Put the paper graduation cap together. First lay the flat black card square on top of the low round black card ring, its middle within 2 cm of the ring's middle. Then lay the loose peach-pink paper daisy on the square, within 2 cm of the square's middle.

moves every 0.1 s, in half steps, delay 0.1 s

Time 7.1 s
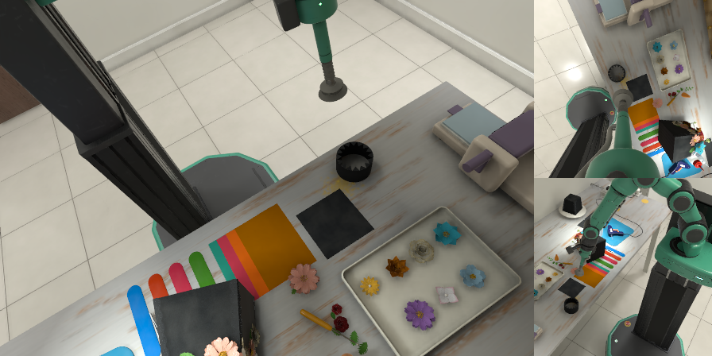C558 R508595341514599491521488403040e463461369

hold
R497506496500498500500
R494516489498494498500
R487534474495490497500
R480554459493484495500
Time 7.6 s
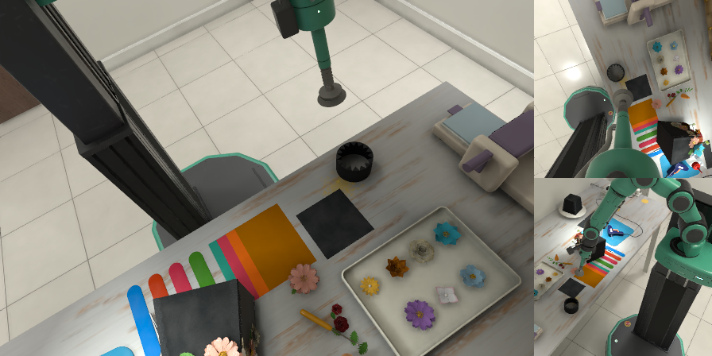C558 R507599339516598490525486404040e463463367

R477564453493480495500
R478564455493480495500
R478562457491480496500
R480570457491480494500
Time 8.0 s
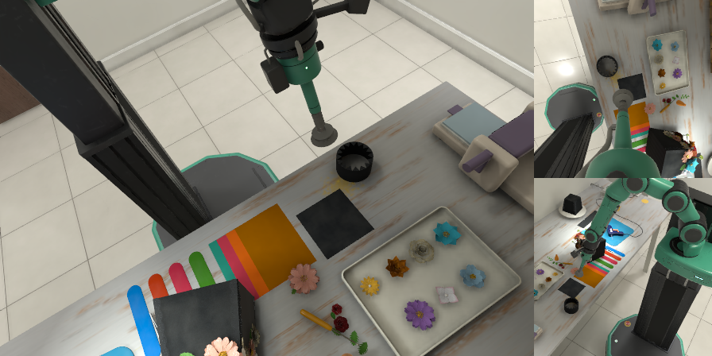C558 R502613329520597488538481409040e463475358

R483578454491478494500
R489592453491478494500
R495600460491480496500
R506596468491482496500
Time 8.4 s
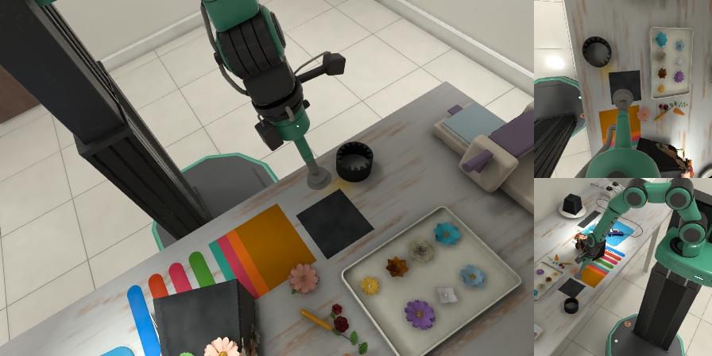C558 R500629320525596486548475416040e457491356

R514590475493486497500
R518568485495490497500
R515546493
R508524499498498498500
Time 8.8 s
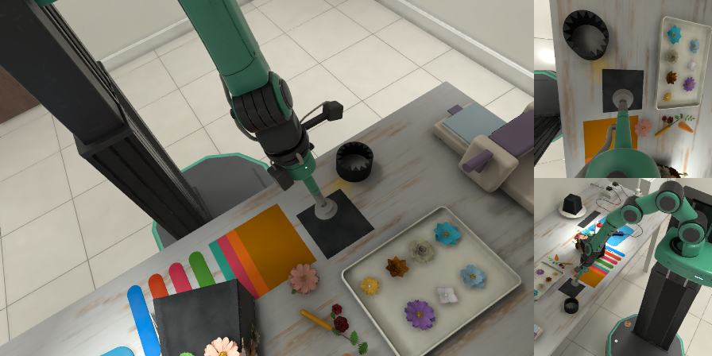C558 R503646315528595485555471422040e456511354

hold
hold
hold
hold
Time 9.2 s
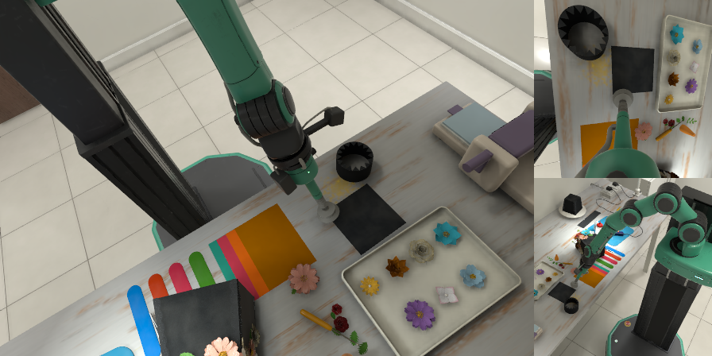C558 R503648315529595485556471422040e456515355

hold
R500498502
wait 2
R511500502500498500500
R525504504500496500500
R547506504498492498500
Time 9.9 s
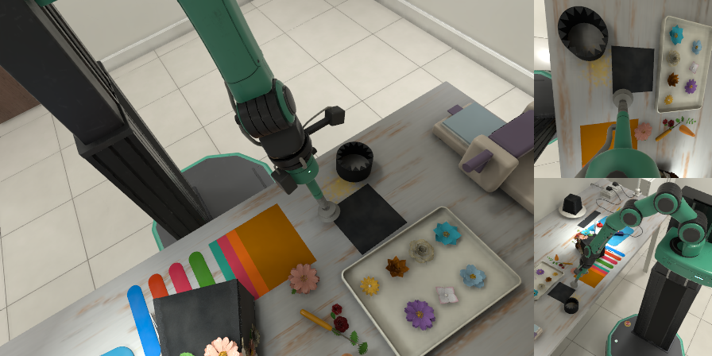C558 R505648315529595485556471423040e458516354

R563510501498490498500
R561514499500492498500
R547520500500494498500
R532522498
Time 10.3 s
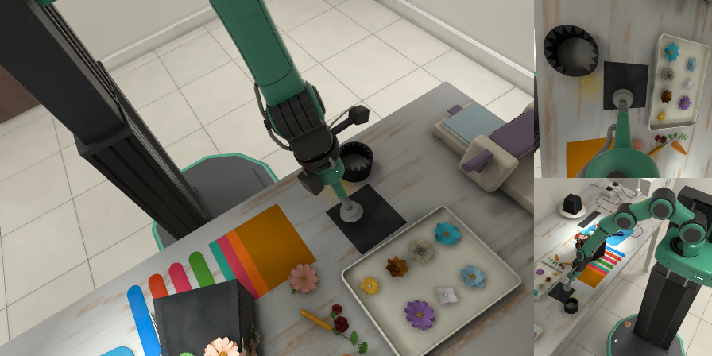C558 R516651315530594486561470426040e464521354

R522524498
R514524497
R510520498500498500500
R504512501
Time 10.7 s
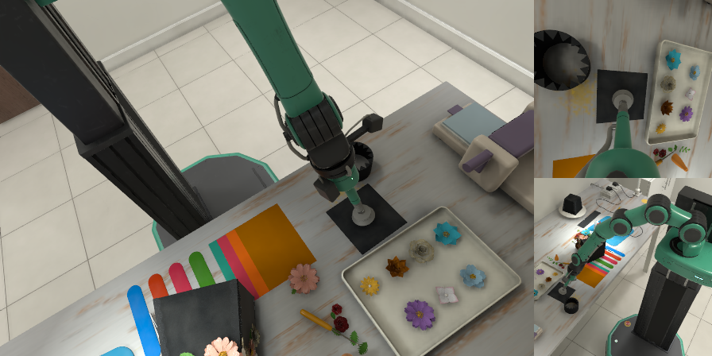C558 R521656314531594486561469427040e466526353

R500506502500500500500
hold
R496502503500500500460
hold
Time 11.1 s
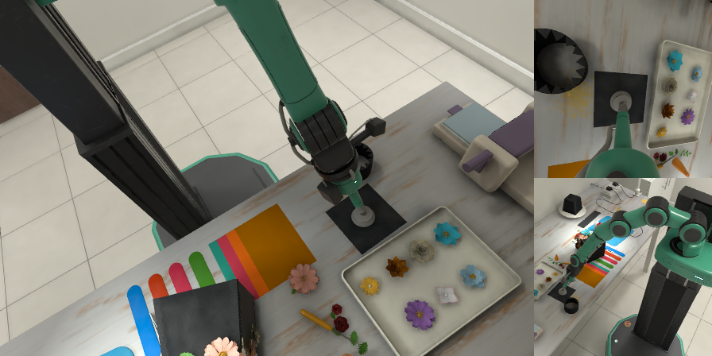C558 R522657314531594486562469427040e467527353

hold
hold
hold
hold
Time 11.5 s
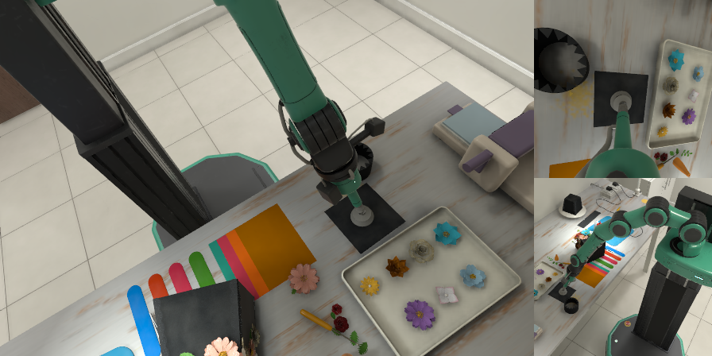C558 R521657314530595487562470427000e467527353

R506504499
R508492499
R508472499
R508442499
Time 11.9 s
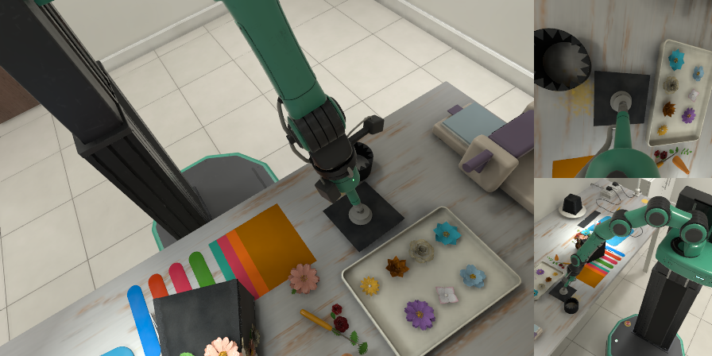C558 R520656315530595487562471427000e467526353

R505426503
R503436508500498498500
R502458510
R503482506
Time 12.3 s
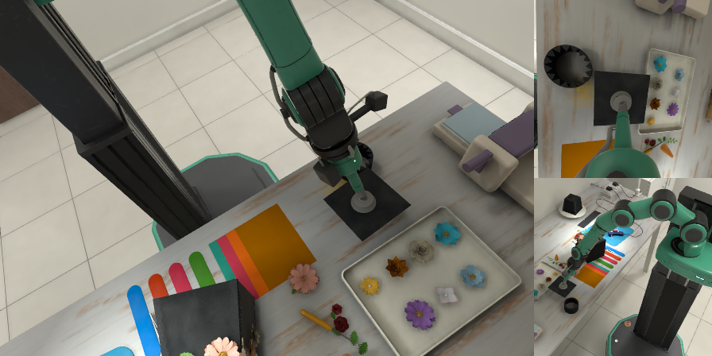C558 R521643315531594486562469428000e467513354

hold
R504502499
hold
R504500501
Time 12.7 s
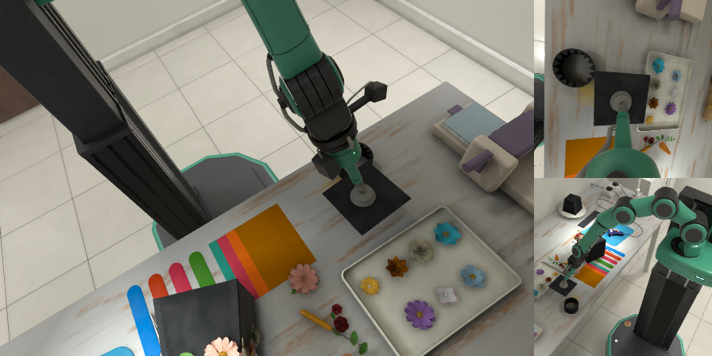C558 R521640316531594487562470428000e467510354

R504500511500496500500
R505498528500494500500
R504496554500490502500
R502498579501484506500
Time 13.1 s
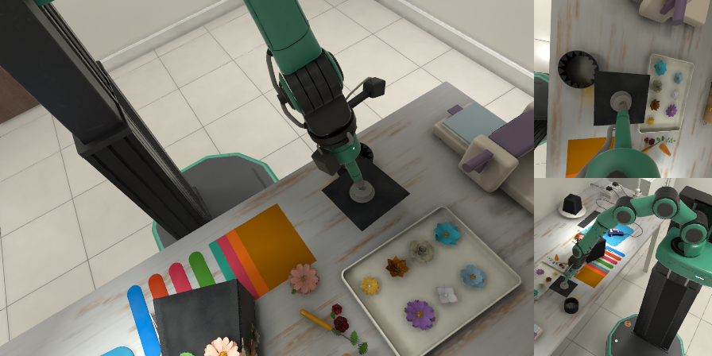C558 R521640319531594488564470429000e467509355

R501502591504480509500
R500510589504482511500
R502522567503488508500
R503534540503494504500
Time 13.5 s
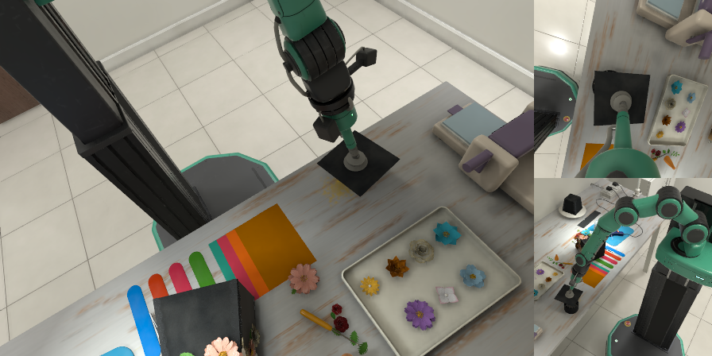C558 R520640338526596493574476438000e472505363

R503532518
R505522505
R506512501
hold
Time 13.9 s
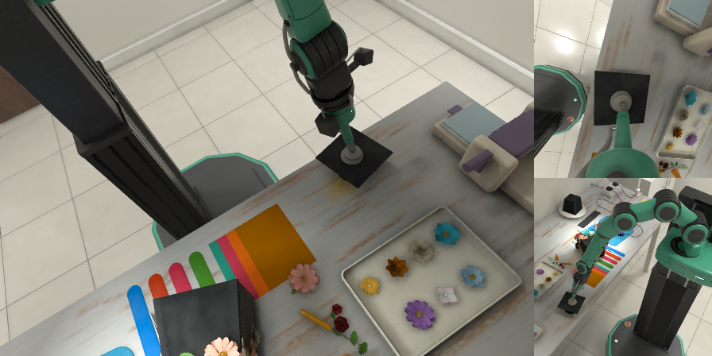C558 R520646343524597495576478439000e473509365

hold
hold
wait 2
R508502497
R509504496
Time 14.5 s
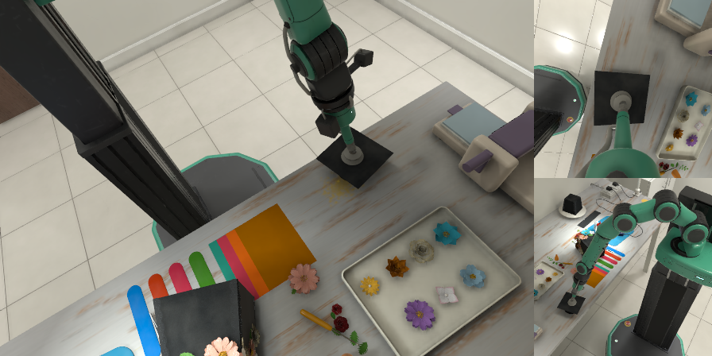C558 R520646343524597495576478439000e474509365

R508504497
hold
hold
R506504497500498500530
hold
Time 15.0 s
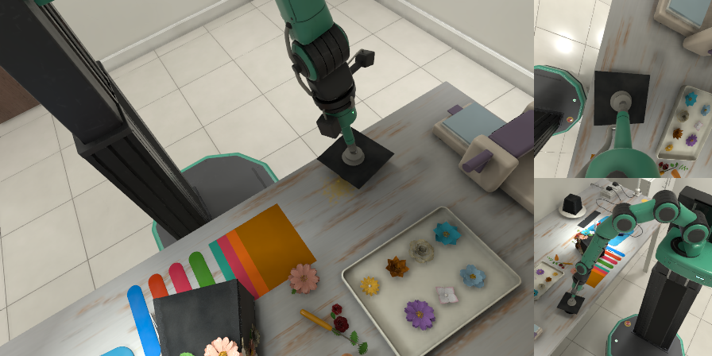C558 R521646343523597495577478440000e474510364

hold
hold
hold
hold
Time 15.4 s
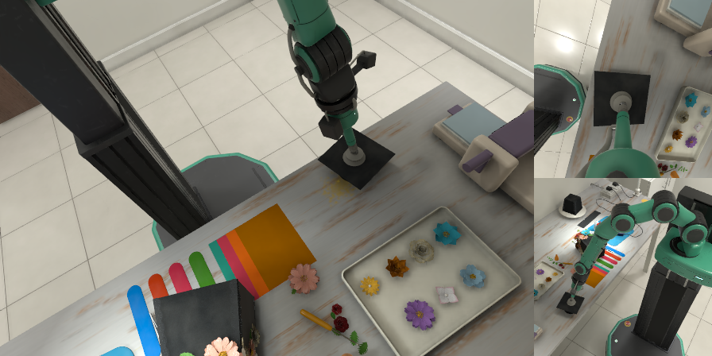C558 R521647343523597495577478440040e474510364

R500498502
R498496502
R496486503
R492472501500500498500
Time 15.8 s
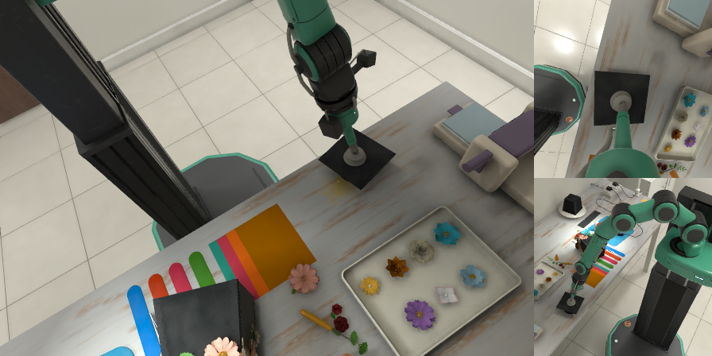C558 R521646343524597495577478440040e474509365

R482456489497504494500
R469444465497510492500
R459452440499516492500
R453474419499522492500
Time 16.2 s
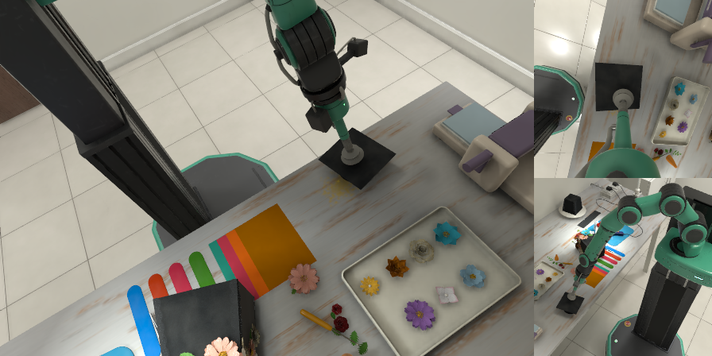C558 R517637338527596492573474437040e468502365

R450492407497526494500
R452498403498528498500
R452502403500528502500
R450506405503528504500
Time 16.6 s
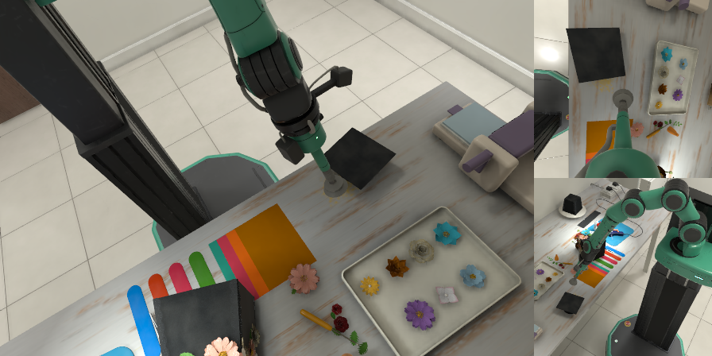C558 R505635316528595485557472423040e458501354

R449510408505526507500
R449516412508526511500
R453528419510522512500
R459542430517516513500
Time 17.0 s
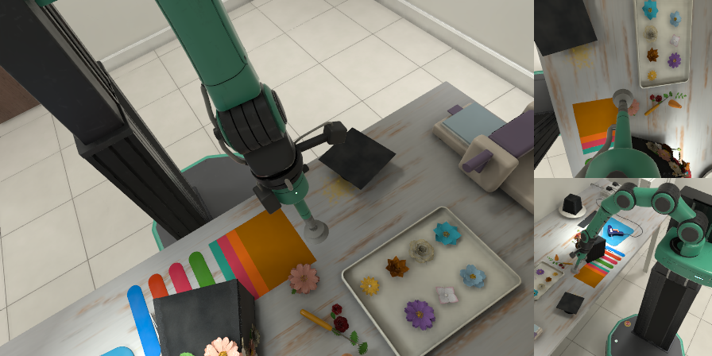C558 R495638299520597487544479413040e457503342

R468544445517508513500
R478536467514504510500
R489524486509502504500
hold
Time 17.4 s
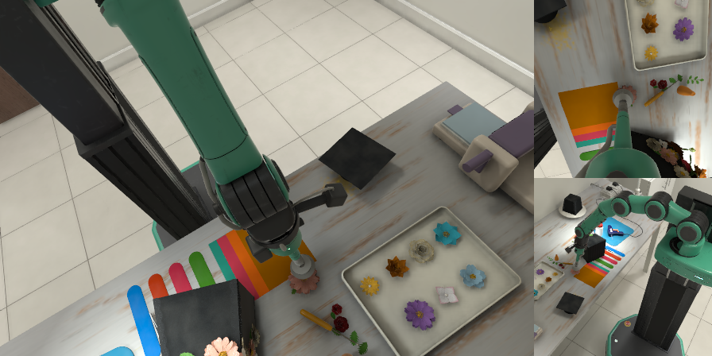C558 R489647288512599498540493409040e454517335

hold
hold
R500498502
hold
hold
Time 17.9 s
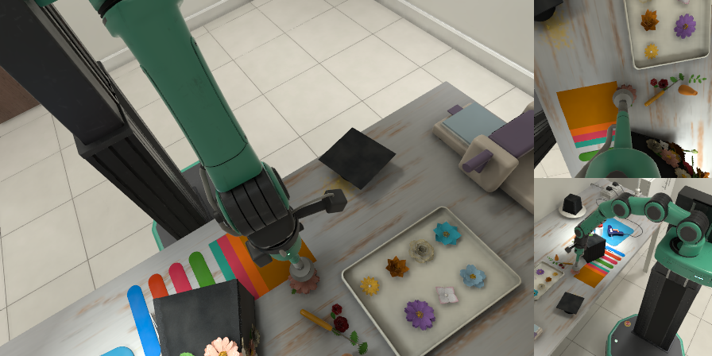C558 R489647288512599498540493409040e453519334

R498498502
R497498505
hold
hold
hold
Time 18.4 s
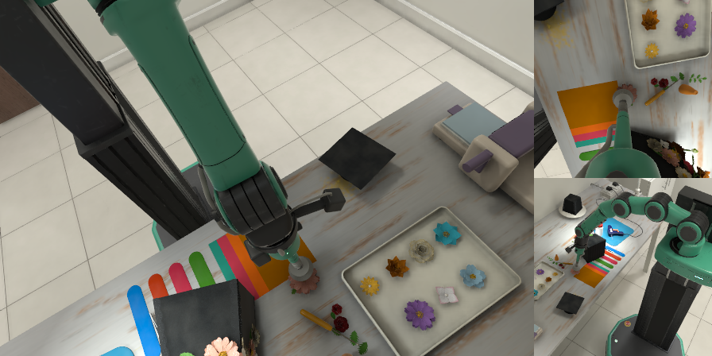C558 R488647288512599498540493409040e453519334

R500504498500500500460
R501512492
R502520489
R504524489
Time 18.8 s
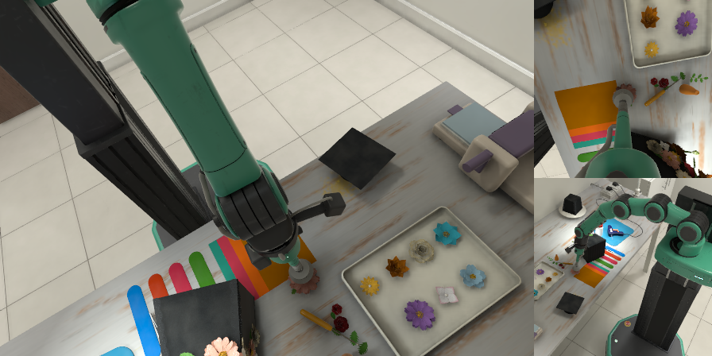C558 R488649287512599499540494409040e453521334

R501522494
R500516498
R500510502
R500506502
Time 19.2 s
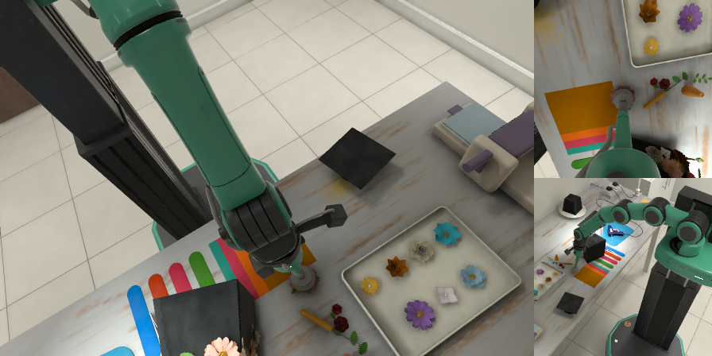C558 R488654286512599498540494409000e452528334

hold
hold
R502490502496500499500
R503478504493500497500
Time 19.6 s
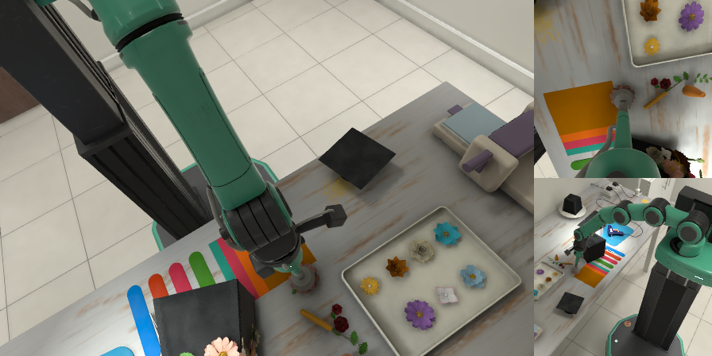C558 R488653286512599497540492409000e452528334

R503456506489500496500
R504442511484500493500
R512438522482498489500
R516446534484494489500
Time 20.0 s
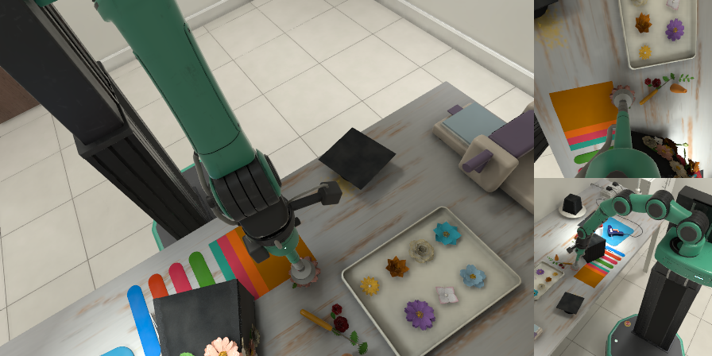C558 R489644287517598488540482410000e453516335

R516462532488494492500
R512480522493496495500
R506494513
hold
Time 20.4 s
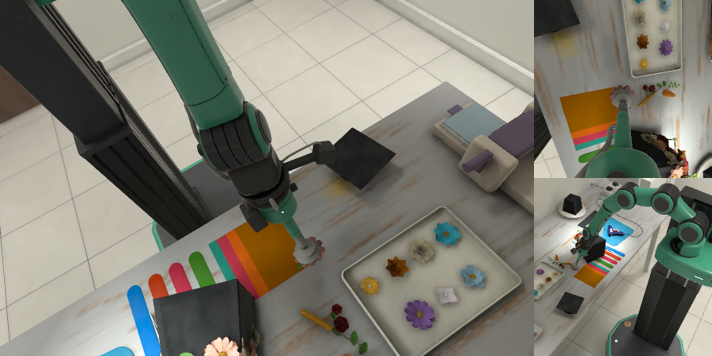C558 R492637293523596481542473413000e454504340

hold
hold
hold
R506498511500496500500
R515498526500492498500
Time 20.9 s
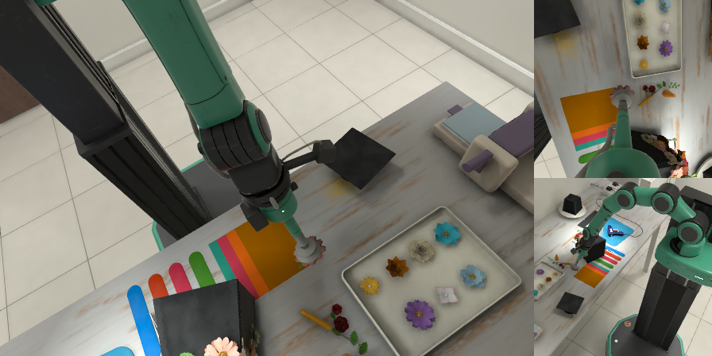C558 R492637293523596482542473413000e454504340

R527496548497488496500
R537496566497484496500
R545494581500480498500
R551496588502478500500
